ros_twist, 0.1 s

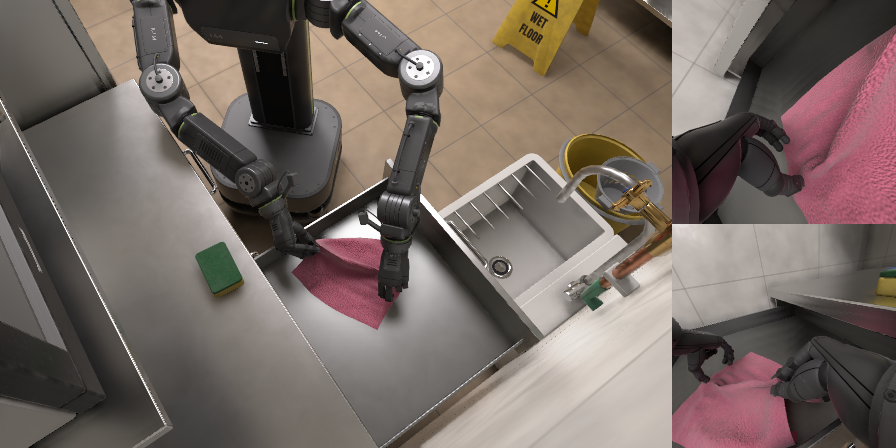R 611 286 78, 1 76 -66, 100 2 3, 0, tips 13 32 106, 19 41 105, 7 41 107, -8 36 47, -18 35 43. L 642 466 30, 0 19 -98, -100 5 1, 42, tips 13 -12 104, 20 -68 105, 5 -66 105, -8 -34 55, -18 -33 50. Camera 1042 416 1141, -42 -8 -90, -18 98 0

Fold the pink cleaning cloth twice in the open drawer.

right_twist: {linear: {x: 0.000, y: 0.000, z: 0.000}, angular: {x: 0.00, y: 0.00, z: 0.00}}
right_gripper: {position: 0.000}
right_thumb: {thumb_x: 0.000, thumb_y: 0.000, thumb_z: 0.000}
right_index: {index_x: 0.000, index_y: 0.000, index_z: 0.000}
right_middle: {middle_x: 0.000, middle_y: 0.000, middle_z: 0.000}
right_ring: {ring_x: 0.000, ring_y: 0.000, ring_z: 0.000}
right_little: {little_x: 0.000, little_y: 0.000, little_z: 0.000}
left_twist: {linear: {x: -0.014, y: -0.009, z: -0.002}, angular: {x: 0.00, y: 0.00, z: 0.00}}
left_gripper: {position: 0.042}
left_thumb: {thumb_x: 0.000, thumb_y: 0.000, thumb_z: 0.000}
left_index: {index_x: 0.000, index_y: 0.000, index_z: 0.000}
left_middle: {middle_x: 0.000, middle_y: 0.000, middle_z: 0.000}
left_ring: {ring_x: 0.000, ring_y: 0.000, ring_z: 0.000}
left_little: {little_x: 0.000, little_y: 0.000, little_z: 0.000}
